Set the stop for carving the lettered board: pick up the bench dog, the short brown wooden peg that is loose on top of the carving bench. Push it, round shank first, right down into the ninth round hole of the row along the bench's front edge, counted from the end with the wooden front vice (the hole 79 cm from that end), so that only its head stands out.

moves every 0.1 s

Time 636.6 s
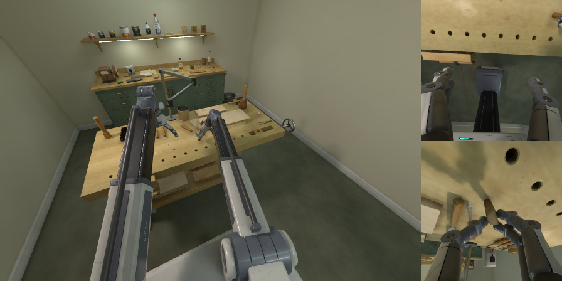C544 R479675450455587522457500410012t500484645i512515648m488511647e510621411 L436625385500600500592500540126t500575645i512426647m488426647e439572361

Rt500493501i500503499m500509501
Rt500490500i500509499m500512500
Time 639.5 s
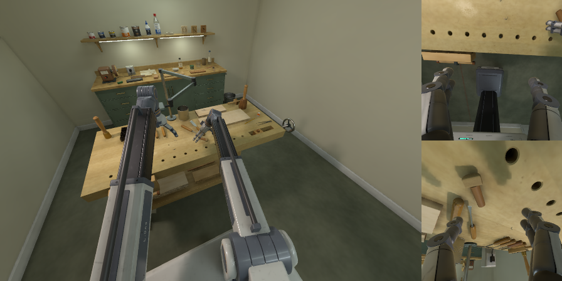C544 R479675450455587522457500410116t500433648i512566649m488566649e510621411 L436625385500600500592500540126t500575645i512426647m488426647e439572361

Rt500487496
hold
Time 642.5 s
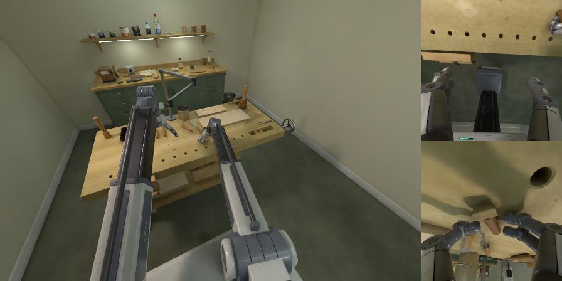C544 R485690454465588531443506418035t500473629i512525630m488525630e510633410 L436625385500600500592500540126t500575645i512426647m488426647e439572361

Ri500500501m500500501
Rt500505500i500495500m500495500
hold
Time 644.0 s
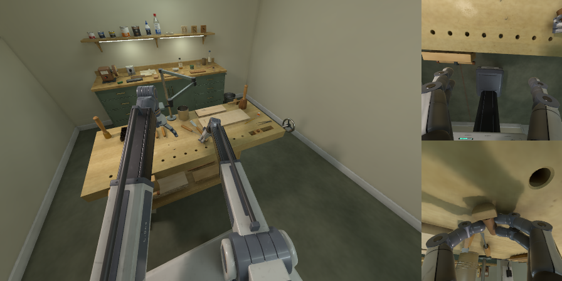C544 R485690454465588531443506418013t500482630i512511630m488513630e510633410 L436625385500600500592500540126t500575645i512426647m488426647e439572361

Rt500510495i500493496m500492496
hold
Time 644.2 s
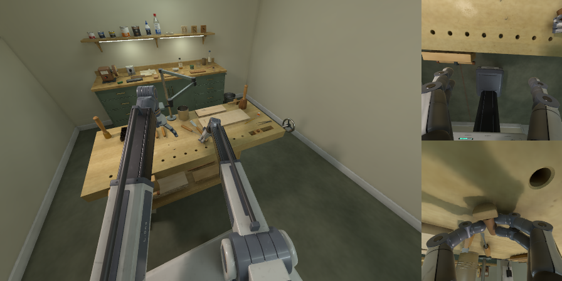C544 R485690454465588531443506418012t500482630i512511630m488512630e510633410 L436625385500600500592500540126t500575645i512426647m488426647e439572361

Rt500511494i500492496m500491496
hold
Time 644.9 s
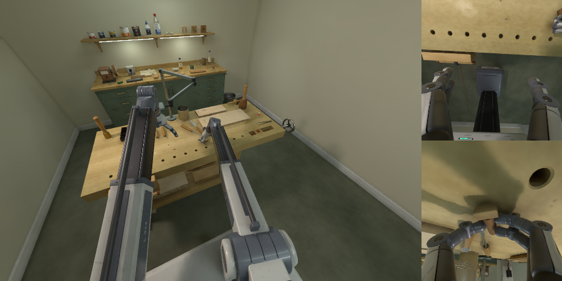C544 R485690454466588532443508418012t500483630i512511630m488512630e510633410 L436625385500600500592500540126t500575645i512426647m488426647e439572361

R501486498503496494500
R502484497503495491500
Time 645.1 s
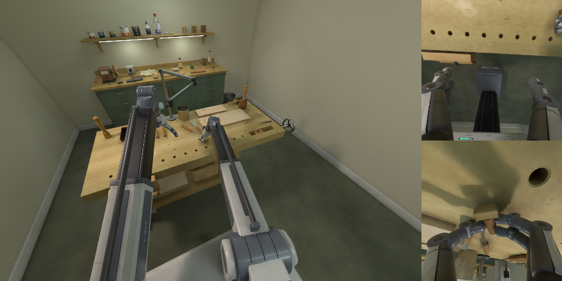C544 R485687454469589533447512416011t500483630i512511630m488511630e509631409 L436625385500600500592500540126t500575645i512426647m488426647e439572361

R502485496503493488500
R503486496503492485500
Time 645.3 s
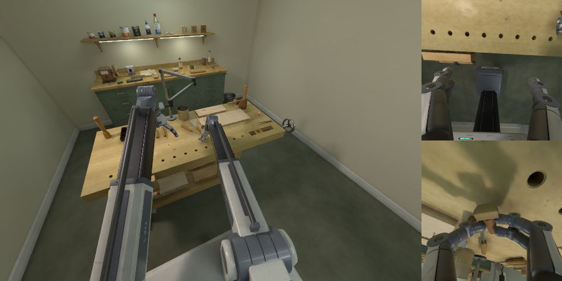C544 R486684453475591533453519414011t500483630i512511631m488511630e506627408 L436625385500600500592500540126t500575645i512426647m488426647e439572361

R504486495503491483500
R504487494502491483500
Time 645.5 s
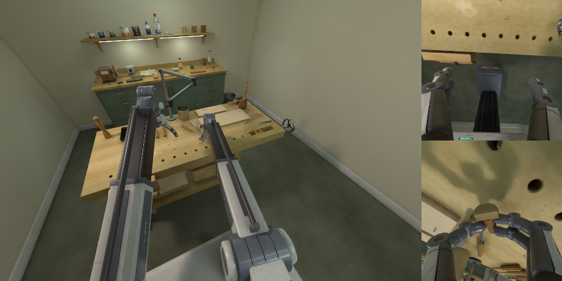C544 R487682452484593534461526412011t500483630i512511631m488511630e502624407 L436625385500600500592500540126t500575645i512426647m488426647e439572361

R505489494502491483500
R505491494502491483500
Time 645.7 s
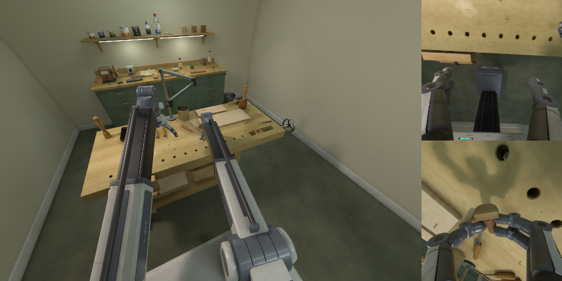C544 R488680451494594534470531410011t500483630i512511631m488510630e499622406 L436625385500600500592500540126t500575645i512426647m488426647e439572361

R504492494502491482500
R505493494501492482500
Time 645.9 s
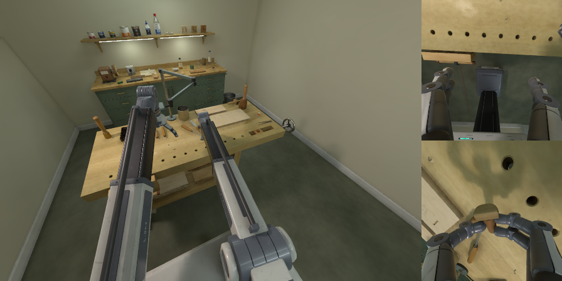C544 R489679450503593536481535409011t500483630i512511631m488510630e495621405 L436625385500600500592500540126t500575645i512426647m488426647e439572361

R505494494501492482500
R506494494501492482500
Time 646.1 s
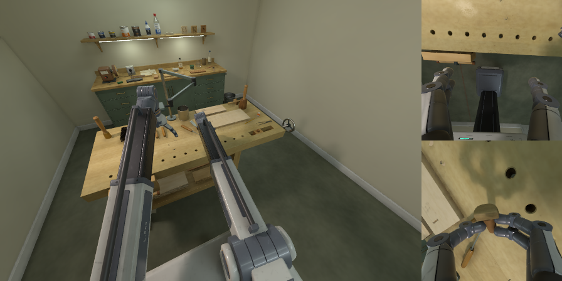C544 R491678449513592537491538408011t500483630i512511631m488510630e491620403 L436625385500600500592500540126t500575645i512426647m488426647e439572361

R506495494501492482500
R506495494502492482500
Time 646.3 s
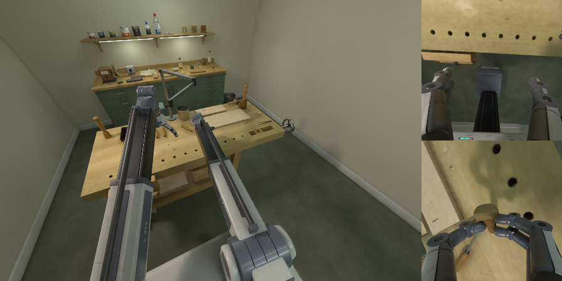C544 R492677449522590538501539408011t500483630i512511631m488510630e487621402 L436625385500600500592500540126t500575645i512426647m488426647e439572361

R505496493502492483500
R505496493501492482500
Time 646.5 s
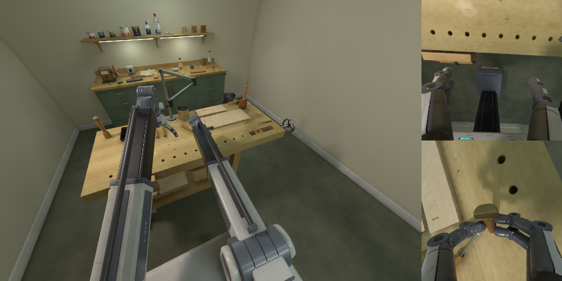C544 R494676447531586541511540409011t500483630i512511631m488510630e484622399 L436625385500600500592500540126t500575645i512426647m488426647e439572361

R506497493501493482500
R505498494502493482500
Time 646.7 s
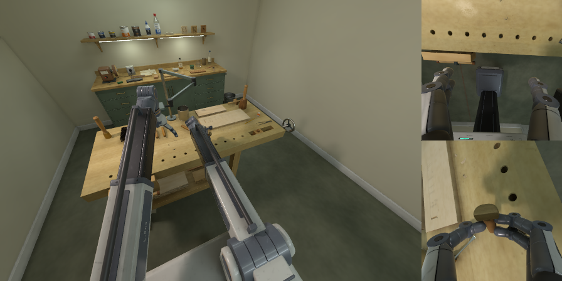C544 R495676446540581544521538410011t500483630i512511631m488510630e481624397 L436625385500600500592500540126t500575645i512426647m488426647e439572361

R505499494502492482500
R504501493501492482500
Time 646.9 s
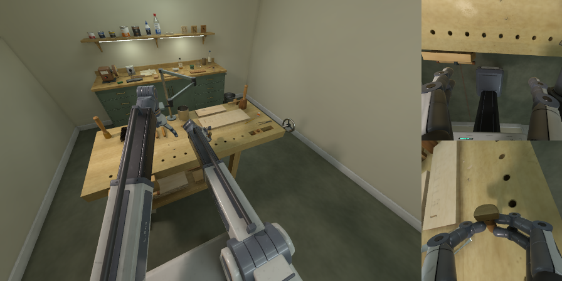C544 R496676445547575547531536412010t500483630i512511631m488508629e478627394 L436625385500600500592500540126t500575645i512426647m488426647e439572361

R505502493501492483500i500491495m500496498
R505504493501492483500m500499500
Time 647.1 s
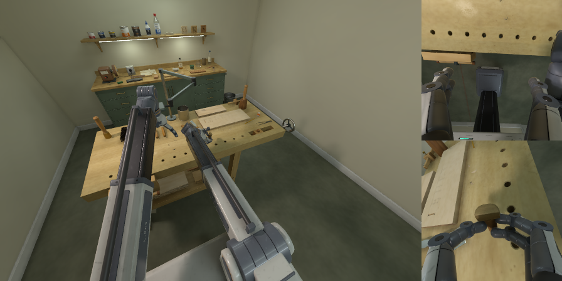C544 R497677444553568551541532414008t500484630i512512631m488505627e476631391 L436625385500600500592500540126t500575645i512426647m488426647e439572361

R504505493502492482500t500511493i500488494m500500502
R504506493502492482500t500508495i500490495m500503503
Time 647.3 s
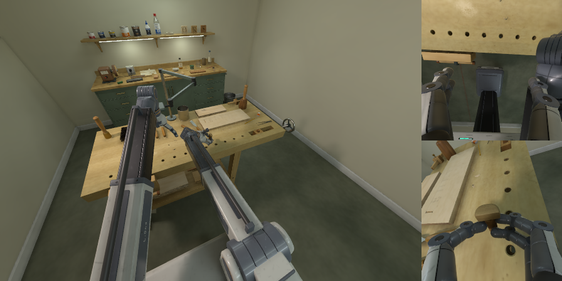C544 R498678443558560555549527417008t500484630i512512631m488505628e474636388 L436625385500600500592500540126t500575645i512426647m488426647e439572361

R503507493501492484500i500489495m500503503
R502508494500493485500t500508495
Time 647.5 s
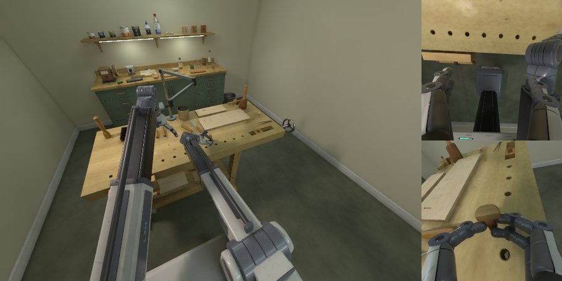C544 R499680442561553558557522421008t500484630i512513631m488506628e473641385 L436625385500600500592500540126t500575645i512426647m488426647e439572361

R502507495500495488500
R502506495501496491500
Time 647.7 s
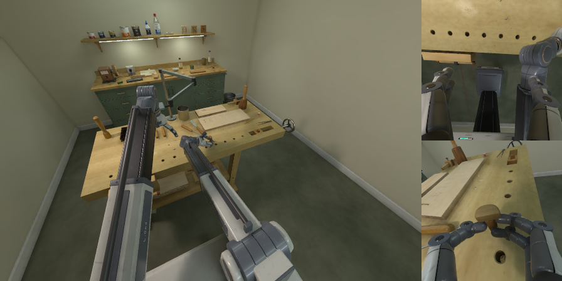C544 R500681441563548560561517423008t500484630i512513631m488506629e472645383 L436625385500600500592500540126t500575645i512426647m488426647e439572361

R501502496501498494500
hold
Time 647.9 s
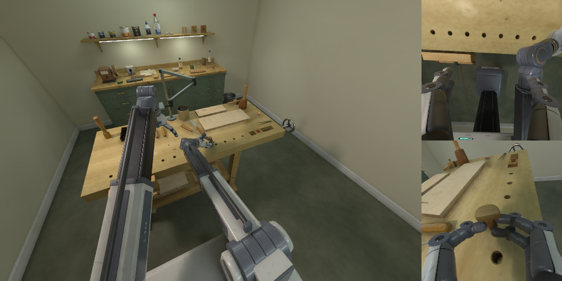C544 R500682441564545562563515424008t500484630i512513631m488506629e472648381 L436625385500600500592500540126t500575645i512426647m488426647e439572361

R500498499
hold
hold
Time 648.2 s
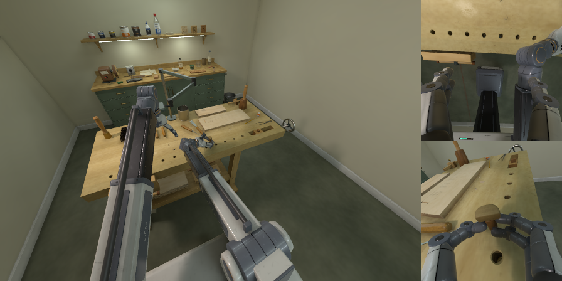C544 R500682441564545562563515423008t500484630i512513631m488506629e471648381 L436625385500600500592500540126t500575645i512426647m488426647e439572361

R504499493496504504500i500488493m500503503
R506499487493508508500
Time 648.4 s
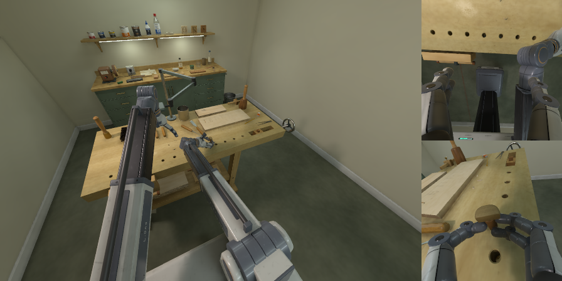C544 R501682439565550557559514421008t500484630i512513631m488506629e472647382 L436625385500600500592500540126t500575645i512426647m488426647e439572361

R506499483491510509500t500509494
R505501483491510508500t500508495
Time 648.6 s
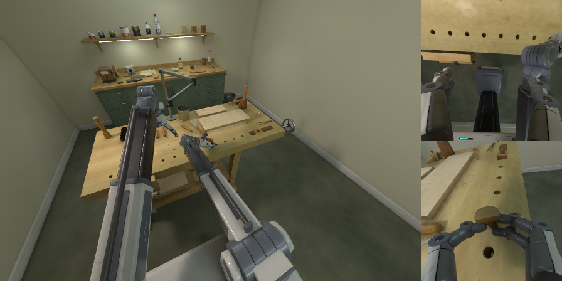C544 R502683435565557549553513416009t500484630i512513631m488507630e473643383 L436625385500600500592500540126t500575645i512426647m488426647e439572361

R504502487493509506500m500501501
R503504491495507505500
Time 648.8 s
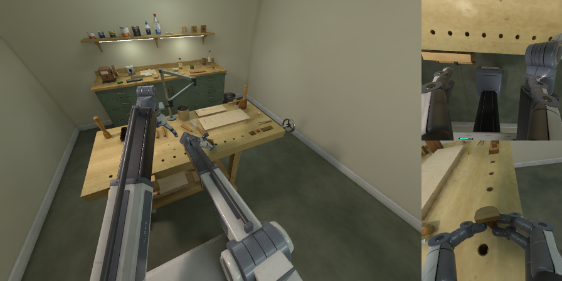C544 R502684433566562543547511412009t500484630i512513631m488507630e473641384 L436625385500600500592500540126t500575645i512426647m488426647e439572361

R502504494497504503500
R501503497
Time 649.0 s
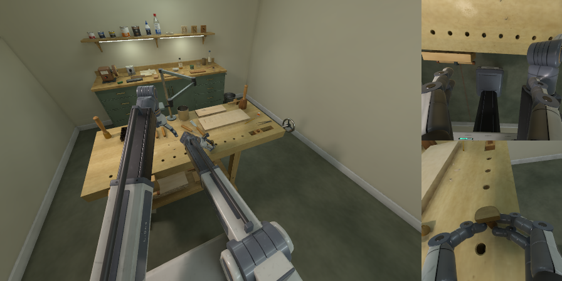C544 R503684432566564540545510411009t500484630i512512631m488507630e473641385 L436625385500600500592500540126t500575645i512426647m488426647e439572361

Rt500509494
R500502499t500510494i500487493m500500501
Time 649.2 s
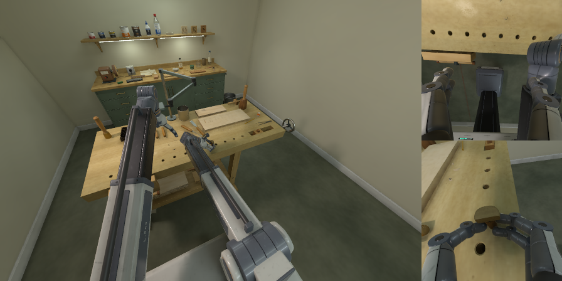C543 R503685432566564540545510411009t500484630i512512631m488508631e473641385 L436625385500600500592500540126t500575645i512426647m488426647e439572361

Rt500511493i500487492m500499500
Ri500486492m500498500
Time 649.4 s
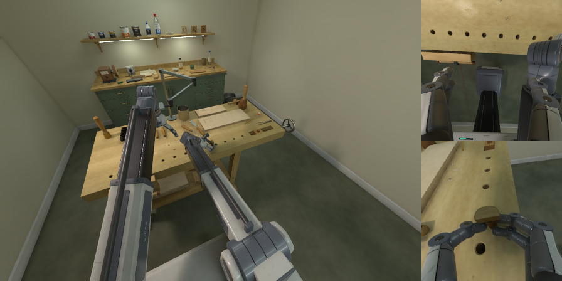C543 R503685432566564540545510411009t500484630i512512631m488508631e473641385 L436625385500600500592500540126t500575645i512426647m488426647e439572361

R501502499
hold
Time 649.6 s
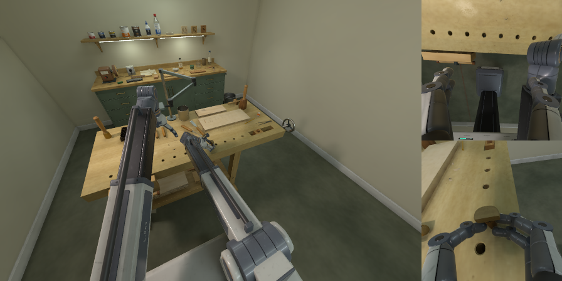C543 R503685432566564540545510411009t500484630i512512631m488507630e473641385 L436625385500600500592500540126t500575645i512426647m488426647e439572361

hold
hold
R501502499499502502500
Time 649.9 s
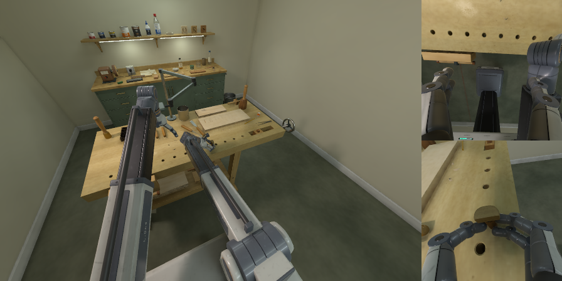C543 R503685432566564540545510411009t500484630i512512631m488507630e473641385 L436625385500600500592500540126t500575645i512426647m488426647e439572361

R501502500497505504500
R502502501497506506500
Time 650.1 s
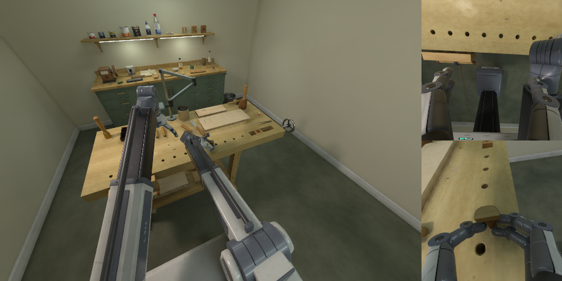C543 R503685432565566537542510410008t500484630i512512631m488506630e474640387 L436625385500600500592500540126t500575645i512426647m488426647e439572361

R502501501497506506500
hold
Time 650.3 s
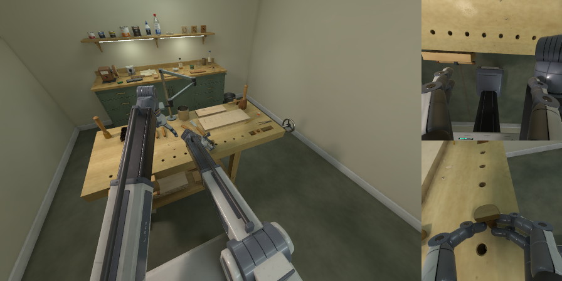C544 R503685432563570533537510408008t500484630i512512631m488506630e475638390 L436625385500600500592500540126t500575645i512426647m488426647e439572361

R501501500i500487493m500496496
hold
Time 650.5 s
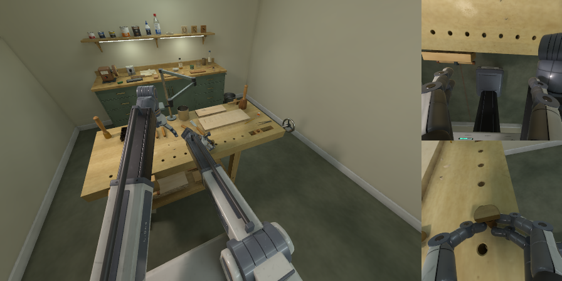C543 R503685433563571532536509407008t500484630i512512631m488505630e475638390 L436625385500600500592500540126t500575645i512426647m488426647e439572361

hold
Rt500506497i500493497m500500501
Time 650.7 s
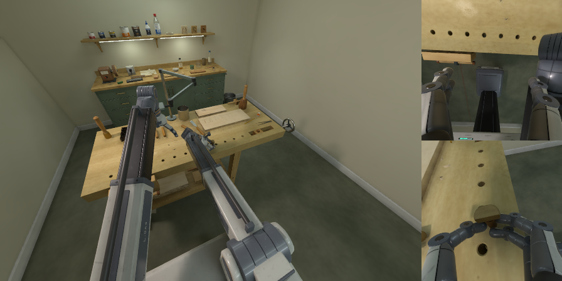C543 R503685433563571532536509407007t500484630i512512631m488503627e475638391 L436625385500600500592500540126t500575645i512426647m488426647e439572361

Rt500499500i500499500m500503503
Rt500498500i500501500m500504503
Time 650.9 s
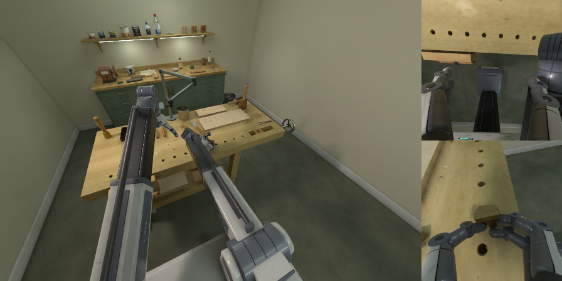C543 R503685433563571532536509407007t500484630i512512631m488503628e475638391 L436625385500600500592500540126t500575645i512426647m488426647e439572361

Rt500497500i500503500m500505502
Rt500496500i500505500m500506501
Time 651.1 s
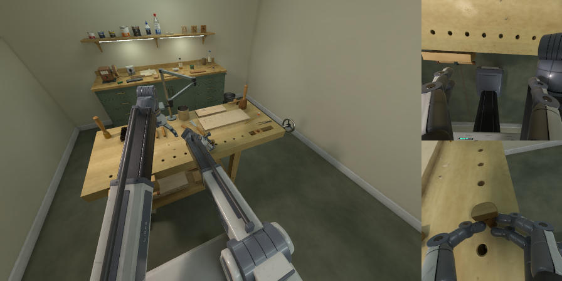C544 R503686432563571532536509407010t500482630i512513631m488506630e475638390 L436625385500600500592500540126t500575645i512426647m488426647e439572361

Rt500493500i500508500m500513501
Rt500487500i500515500m500517500
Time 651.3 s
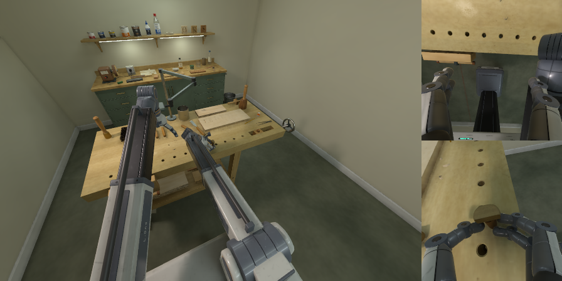C544 R503686432563571532536509407017t500479630i512517631m488510630e475638390 L436625385500600500592500540126t500575645i512426647m488426647e439572361

Rt500489499i500514500m500518500
Rm500515500
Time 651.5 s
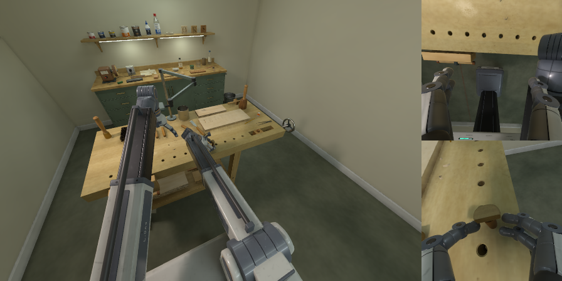C544 R503686433563571532536509407035t500471630i512526631m488521630e475638390 L436625385500600500592500540126t500575645i512426647m488426647e439572361

hold
R500496499t500499500
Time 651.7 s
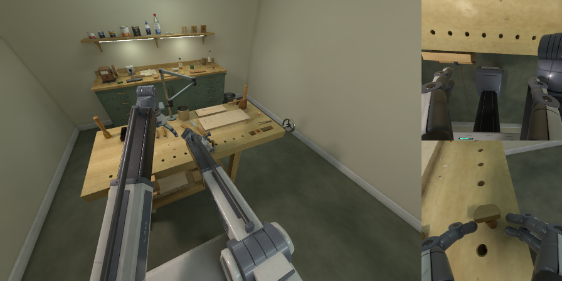C544 R503686433563571532536509407044t500468629i512530631m488529630e475638390 L436625385500600500592500540126t500575645i512426647m488426647e439572361

R500492499
R500491499
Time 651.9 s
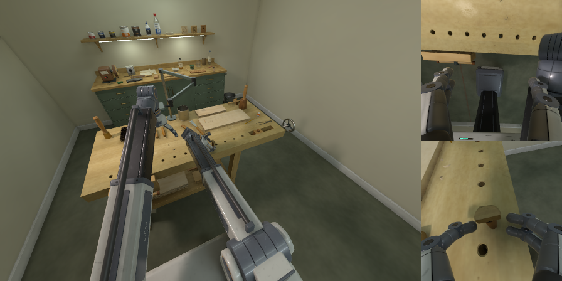C544 R503685433563571532536509407045t500468629i512530631m488530630e475637390 L436625385500600500592500540126t500575645i512426647m488426647e439572361

hold
hold
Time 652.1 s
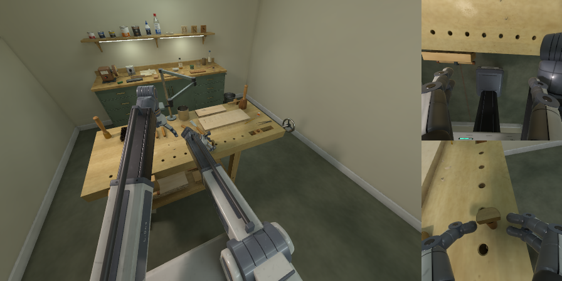C544 R503684433563571532536509407045t500468629i512530631m488531630e475637390 L436625385500600500592500540126t500575645i512426647m488426647e439572361

hold
Rt500499502i500502502m500502502
Rt500491510i500511509m500511510
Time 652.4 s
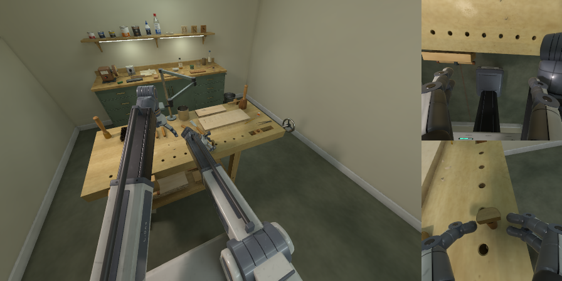C544 R503684433563571532536509407046t500468630i512531631m488531631e475637390 L436625385500600500592500540126t500575645i512426647m488426647e439572361

Rt500476516i500527515m500527516
Rt500463514i500533514m500532514
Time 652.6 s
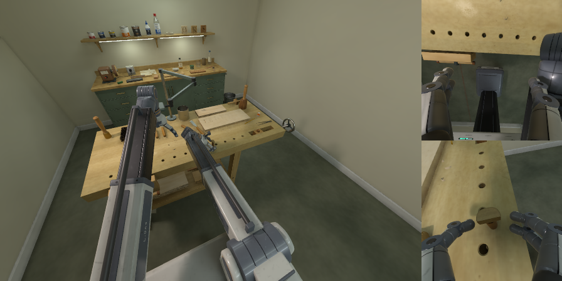C544 R503684433563571532536509407066t500459639i512542640m488542640e475637390 L436625385500600500592500540126t500575645i512426647m488426647e439572361

Ri500528507m500528507
Rt500481501i500515502m500515502
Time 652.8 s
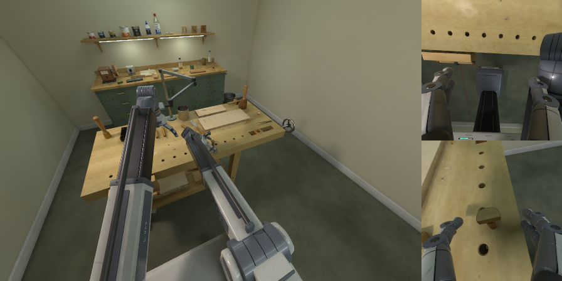C544 R503684433563571532536509407113t500434647i512564647m488564647e475637390 L436625385500600500592500540126t500575645i512426647m488426647e439572361

Rt500491498i500510499m500510499
Rt500495499
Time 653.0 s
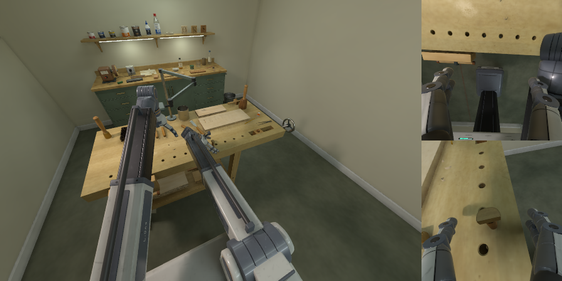C544 R503684433563571532536509407126t500428646i512571647m488570647e475637390 L436625385500600500592500540126t500575645i512426647m488426647e439572361

hold
Ri500501500
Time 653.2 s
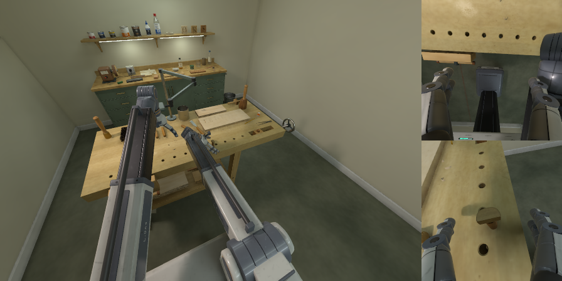C544 R503684433563571532536509407126t500425645i512574646m488573646e475637390 L436625385500600500592500540126t500575645i512426647m488426647e439572361

R501494499501501502500t500503501i500498501m500498501
R502487499503503505500t500509502i500493502m500493502
